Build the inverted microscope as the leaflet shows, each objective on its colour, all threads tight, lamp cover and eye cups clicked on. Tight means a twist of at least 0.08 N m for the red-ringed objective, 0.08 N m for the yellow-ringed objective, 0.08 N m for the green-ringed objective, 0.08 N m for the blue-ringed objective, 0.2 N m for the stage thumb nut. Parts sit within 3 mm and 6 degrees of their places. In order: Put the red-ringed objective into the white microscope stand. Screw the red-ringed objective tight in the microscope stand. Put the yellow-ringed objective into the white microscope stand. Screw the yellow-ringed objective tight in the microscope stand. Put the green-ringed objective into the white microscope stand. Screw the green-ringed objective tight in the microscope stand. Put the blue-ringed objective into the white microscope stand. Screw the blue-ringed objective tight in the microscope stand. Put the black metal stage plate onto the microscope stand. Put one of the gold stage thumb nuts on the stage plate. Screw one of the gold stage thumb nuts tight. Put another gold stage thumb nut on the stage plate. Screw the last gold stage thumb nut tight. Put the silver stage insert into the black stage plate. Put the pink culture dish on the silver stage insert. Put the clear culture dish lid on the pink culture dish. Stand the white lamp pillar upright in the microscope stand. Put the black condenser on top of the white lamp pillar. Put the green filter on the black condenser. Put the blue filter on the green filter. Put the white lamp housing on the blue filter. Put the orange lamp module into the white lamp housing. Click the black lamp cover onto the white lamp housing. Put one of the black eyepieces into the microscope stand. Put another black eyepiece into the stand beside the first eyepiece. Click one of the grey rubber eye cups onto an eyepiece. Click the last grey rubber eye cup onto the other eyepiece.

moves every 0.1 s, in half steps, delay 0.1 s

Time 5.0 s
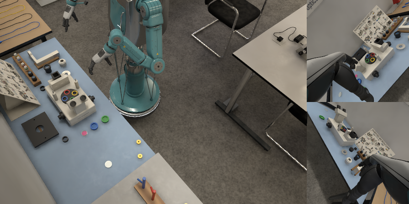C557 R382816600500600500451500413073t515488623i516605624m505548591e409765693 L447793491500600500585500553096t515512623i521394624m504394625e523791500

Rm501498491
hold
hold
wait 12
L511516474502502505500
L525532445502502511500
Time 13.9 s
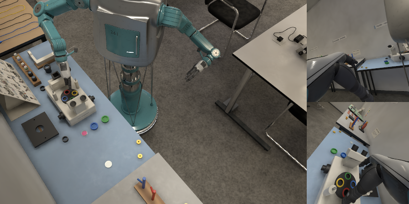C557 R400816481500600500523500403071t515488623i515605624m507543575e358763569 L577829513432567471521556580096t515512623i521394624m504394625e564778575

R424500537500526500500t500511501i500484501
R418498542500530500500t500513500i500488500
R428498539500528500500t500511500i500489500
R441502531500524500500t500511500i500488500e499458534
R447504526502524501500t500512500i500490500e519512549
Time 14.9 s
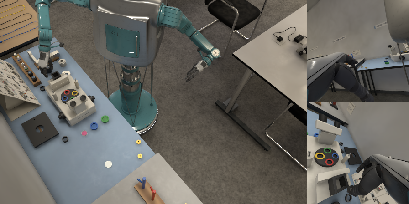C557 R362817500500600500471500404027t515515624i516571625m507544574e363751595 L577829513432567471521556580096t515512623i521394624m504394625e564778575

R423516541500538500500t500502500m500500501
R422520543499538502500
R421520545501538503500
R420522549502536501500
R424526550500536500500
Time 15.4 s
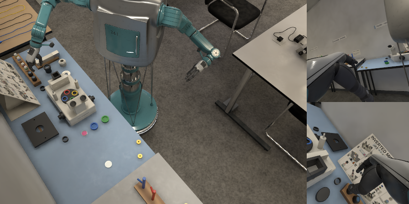C557 R341821512500600500440500420026t515518624i515575626m507543574e370757601 L577829513432567471521556580096t515512623i521394624m504394625e564778575

R425528553499538502500e520518509
R427532558499538502500e517518506
R428536562500538500500
R427540566502536501500
R426542568501534503500
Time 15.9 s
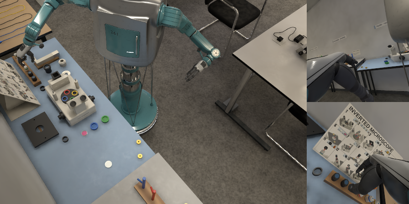C557 R323829525501600500418501443026t515518624i515575626m507543574e374761603 L577830513432567471521556580096t515512623i521394624m504394625e564778574

R433546566499528502500
R444544559499518502500
R456536548
R473522531502502501500
R489510513
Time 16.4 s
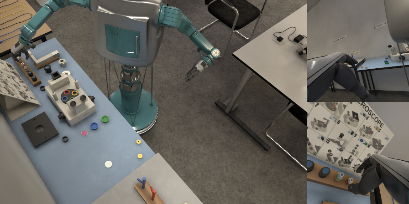C557 R306841543500600500408500461026t515518624i515575626m507543574e375764601 L577829513432567471521556580096t515512623i521394624m504394625e564778575

R497502503
hold
hold
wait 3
R493518496
R488536492
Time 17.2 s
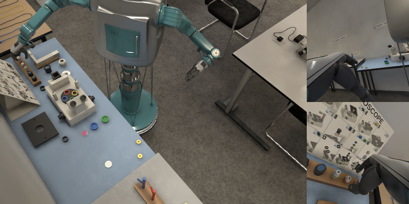C557 R306842543500600500408500461026t515518624i515575626m507543574e375765600 L577829513432567471521556580096t515512623i521394624m504394625e564778575

R488542492
R491538495
R496534499497500501500
R500528500
R500522500500500500500
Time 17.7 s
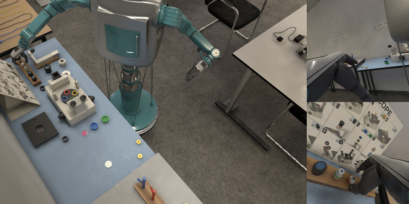C557 R303852542500600499408500461026t515518624i515575626m507543574e374770594 L577829513432567471521556580096t515512623i521394624m504394625e564778575

R500516500
R501510498
hold
hold
hold
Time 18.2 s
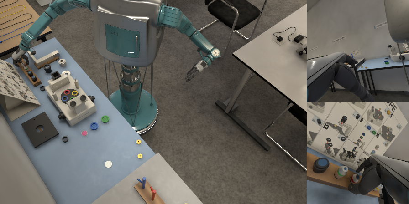C557 R303855542500600500408500461026t515518624i515575626m507543574e374771593 L577829513432567471521556580096t515512623i521394624m504394625e564778575

Rt500505500i500495500
R501500503
Rt500505500i500495500
Rt500504500i500495500
Rt500504500i500495500
Ri500494500
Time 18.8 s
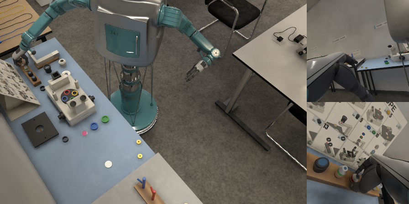C557 R303855542500600500408500461016t515524624i515568626m507543574e374771593 L577829513432567471521556580096t515512623i521394624m504394625e564778575

Rt500504500i500494500
Rt500504500i500494500
Rt499504500i500494500
Rt500502500i500496499
Rt500508498i501491497m500500498
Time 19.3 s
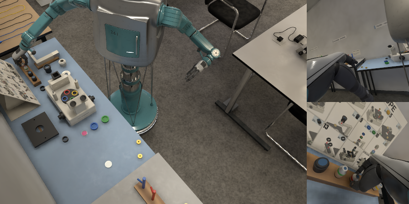C557 R303855542500600500408500461011t515527625i515563626m507543574e374771593 L577829513432567471521556580096t515512623i521394624m504394625e564778575

Rt501514496i502486495m500500497
Rt502516495i503485494
Rt502517495i503484494m500500497
Rt501517495m500500497
Ri502484495m500500497
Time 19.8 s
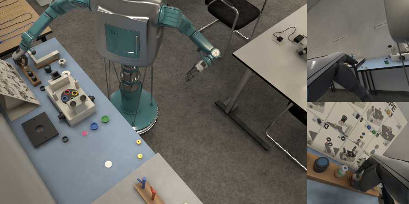C557 R303855542500600500408500461009t516528624i516561625m507544571e374771593 L577829513432567471521556580096t515512623i521394624m504394625e564778575

R500496500m500500497
R500482500
R499464497m500500497
R491450489e485470512
R484440478m500500497e477466505
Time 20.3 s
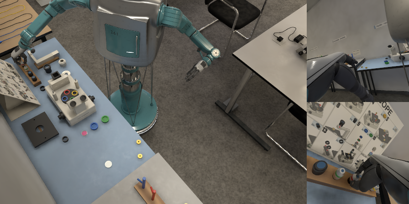C557 R303850542500600500408500461009t515529624i515562626m507544567e374770595 L577829513432567471521556580096t515512623i521394624m504394625e564778575

R493428459500498500500e478468503
R510420446500496500500m500501497
R531420441500488500500
R551426443500478500500
R569436446500472500500
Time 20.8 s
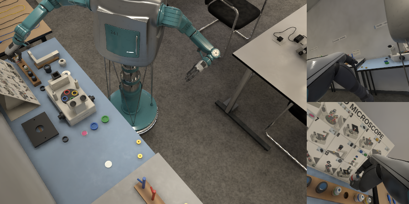C557 R308828528500600500412500453009t515529624i515562626m507545563e370760598 L577829513432567471521556580096t515512623i521394624m504394625e564778574

R581442449500470500500
R588452452501470498500
R594460454501468498500
R598466455501466498500e510506508
R599470458501466498500e507508504
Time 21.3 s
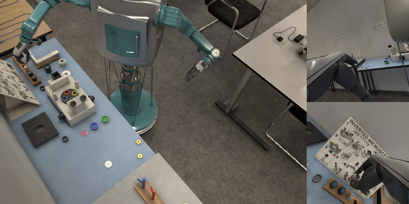C557 R331816515500600500429500430009t515529624i515562626m507545563e371758601 L577829513432567471521556580096t515512623i521394624m504394625e564778574

R598474455499466497500e497500497
R598480455500466500500e487492489
R598486455500464500500e481490483
R598494455501464498500e475492475
R598498453499466497500e470492464
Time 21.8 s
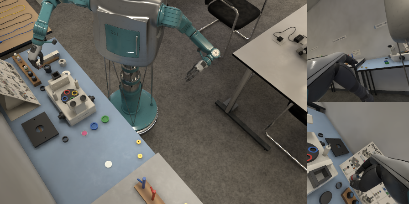C557 R357811503499600501454500411009t515529624i515562626m507545563e368757598 L577829513432567471521556580096t515512623i521394624m504394625e564778575

R598504449499466497500e466496452
R597514446501466498500
R591526444500468500500
R580542445498470499500
R571558446499470497500
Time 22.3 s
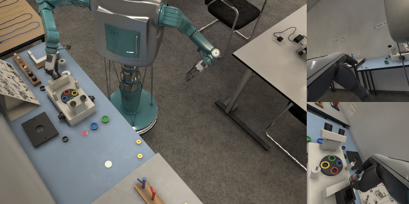C557 R382817489499600500482500402009t515529624i515562626m507545563e360760581 L577829513432567471521556580096t515512623i521394624m504394625e564778574

R555572451499472497500
R536576462498476499500
R519568477498482499500
R506552489500488500500
R501530496501494498500
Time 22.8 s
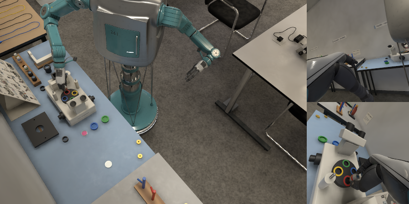C557 R390834481499600500502500400009t515529624i515562626m507545563e365772573 L577829513432567471521556580096t515512623i521394624m504394625e564778574

hold
hold
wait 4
R500502500
R500506500
R502508501501500498500
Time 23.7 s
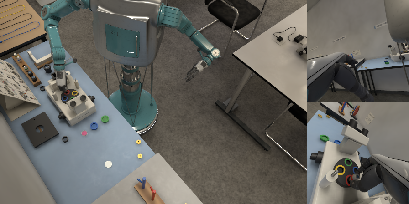C557 R390836481500600501502501400009t515529624i515562626m507545563e366773572 L577829513432567471521556580096t515512623i521394624m504394625e564778574

R502508501
R500506500
R500506500
R500506500
R500506500
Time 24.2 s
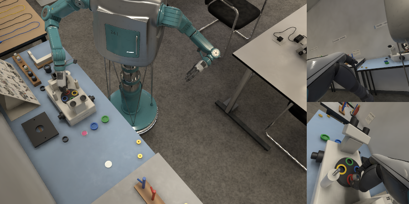C557 R391838481501600501502501400009t515529624i515562626m507545563e366774572 L577829513432567471521556580096t515512623i521394624m504394625e564778574

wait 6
Rt500503499i500497499m500500501
Rt500496500i500504500m500500502
Rt498495500i501505500m500500503
R500502500t493497500i506503500m500500503
Rt488502500i512498500
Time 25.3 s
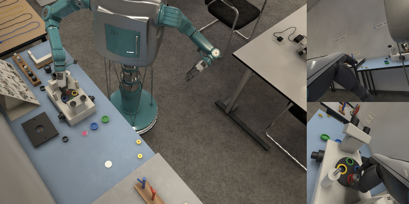C557 R390838481501600501502501400015t515525624i516566626m507545565e366774572 L577829513432567471521556580096t515512623i521394624m504394625e564778574

Rt486506500i514494500m500500502
Rt490508500i509492500
Rt497508500i502492499m500500502
Rt504509499i497491498
Rt507509499i495491498
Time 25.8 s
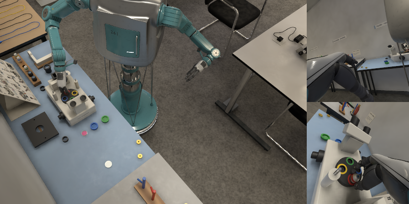C557 R391838481501600501502501400003t500533624i529558625m507545568e366774572 L577829513432567471521556580096t515512623i521394624m504394625e564778574

Rt508505500i496494499
Ri495495499
Rt508504500i495495498m500500501
Rt509504499i495495498
Rt510504498i495495497
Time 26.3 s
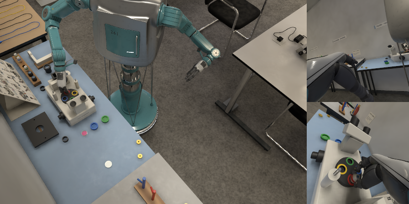C557 R391838481501600501502501400004t504532625i526558626m507545569e366774572 L577829513432567471521556580096t515512623i521394624m504394625e564778574

Rt510505498i494495497
Rt510506498i494494497
Rt509507498i494493498
Rt508508498
Rt504499500i498500500
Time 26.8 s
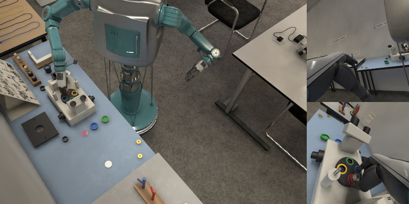C557 R390838481501600501502501400010t512528625i517562626m507545569e366774572 L577829513432567471521556580096t515512623i521394624m504394625e564778574

Rt502497500i499503500
Rt501496499i501504499
Rt496498499i504503499
Rt490501500i509500500
Rt486505500i513496500
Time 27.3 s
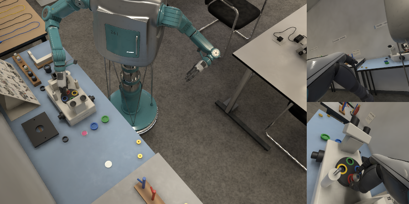C557 R391838481501600501502501400015t513525624i518566625m507545569e366774572 L577829513432567471521556580096t515512623i521394624m504394625e564778574

R500500500t488507500i512493500
Rt495508500i506492500
Rt502508500i499492499
Rt506509499i494491498
Rt508506500
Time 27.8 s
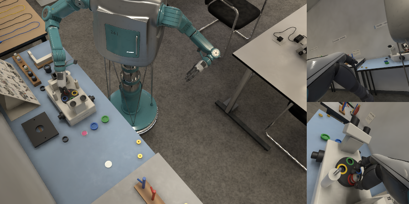C557 R391838481501600501502501400002t502534624i529557626m507545569e366774572 L577829513432567471521556580096t515512623i521394624m504394625e564778574

hold
Rt507503500i496495498
Rt507503499i495495498
Rt508503499i494495498
Rt509504498i494495497
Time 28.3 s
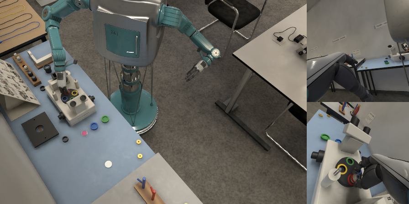C557 R391838481501600501502501400005t505532625i525559626m507545569e366774572 L577829513432567471521556580096t515512623i521394624m504394625e564778574

Rt509505498i494494497
Rt509507498
Rt508508498i496492498
Rt504500500i497500500
Rt502498500i498502500
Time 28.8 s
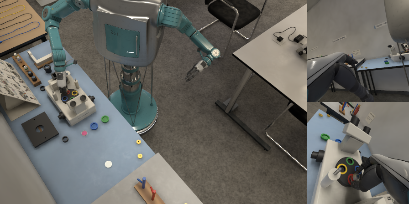C557 R391838481501600501502501400010t514529625i516562626m507545569e366774572 L577829513432567471521556580096t515512623i521394624m504394625e564778574

Rt501496500i500504500
Rt498497499i502503499
Rt493499500i508501500
Rt487503500i512497500
Rt486506500i513494500
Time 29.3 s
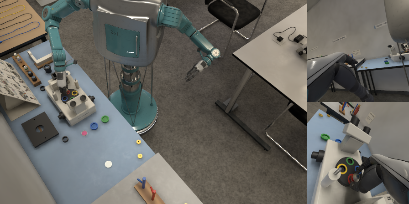C557 R391838481501600501502501400015t513525624i518566625m507545569e366774572 L577829513432567471521556580096t515512623i521394624m504394625e564778574

Rt491508500i508493500
Rt499508499i501492499
Rt505509499i496491498
Rt507509499i494491498
Rt507505500i496494499
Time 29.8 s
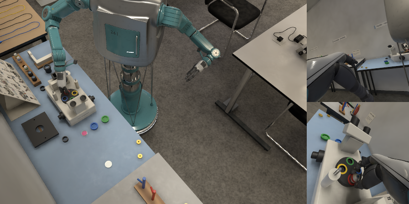C557 R391838481501600501502501400001t502534624i528557625m507545569e366774572 L577829513432567471521556580096t515512623i521394624m504394625e564778574

Rt507504500i496495498
Rt509504500i496495498
Rt509504499i495495498
Rt510504499i494495498
Rt511505498i494495497
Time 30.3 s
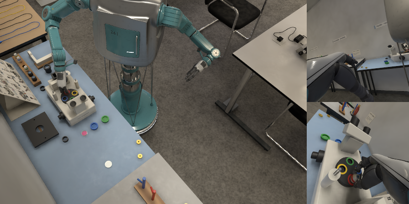C557 R391838481501600501502501400004t504532625i525559626m507545569e366774572 L577829513432567471521556580096t515512623i521394624m504394625e564778574

Rt511506498i494494497
Ri495493497
Rt508508498
Rt503499500i498501500
Rt501496500i499504500
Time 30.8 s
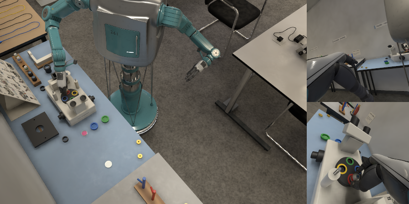C557 R390838481501600501502501400010t514528625i516562626m507545569e366774572 L577829513432567471521556580096t515512623i521394624m504394625e564778574

Ri501504500
Rt495498500i505502500
Rt489501500i510498500
Rt486505500i513494500
Rt489508500i510493500
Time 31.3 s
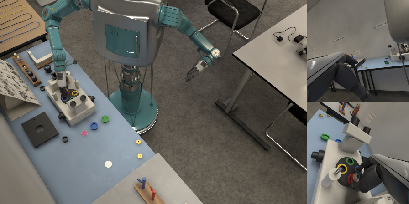C557 R391838481501600501502501400014t508525625i523565626m507545569e366774572 L577829513432567471521556580096t515512623i521394624m504394625e564778574

Rt496508499i504493499
Rt503509499i498492498
Rt507509499i495491498
Rt507505500
Rt507504500i496494499
